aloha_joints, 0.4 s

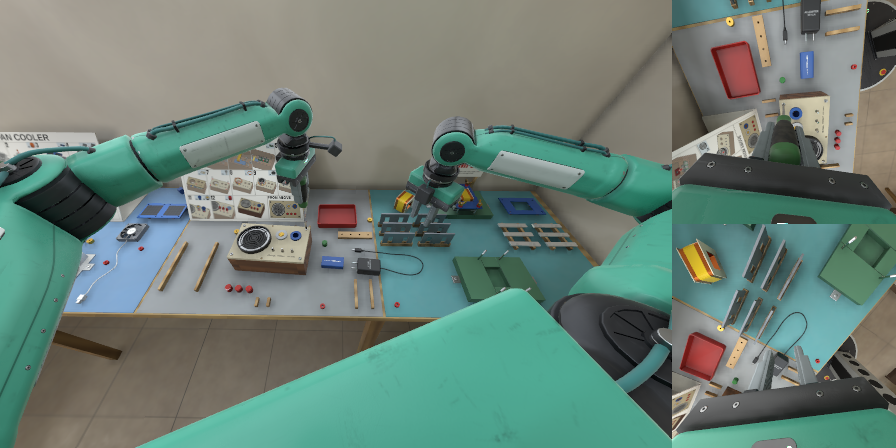R joints 78 79 -74 128 91 -94 -60, 424 -373 188, 0 0 -100, -94 -34 0, 30. L joints 93 4 -86 81 91 -94 -53, 579 -97 222, 1 0 -100, -77 64 0, 29. Torso joints 628. Base. Head -20 49. Camera 128 -29 614, 62 -23 -75, -34 -94 0
[1.615, 0.071, -1.509, 1.409, 1.594, -1.643, -0.930, 0.26, 1.358, 1.375, -1.298, 2.241, 1.580, -1.647, -1.056, 0.27, 0.628, 0.000, 0.000, 0.000, -0.351, 0.849]

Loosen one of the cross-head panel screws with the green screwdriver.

[1.605, 0.070, -1.507, 1.405, 1.586, -1.640, 0.016, 0.00, 1.354, 1.375, -1.300, 2.241, 1.576, -1.642, -1.056, 0.27, 0.629, 0.000, 0.000, 0.000, -0.352, 0.849]
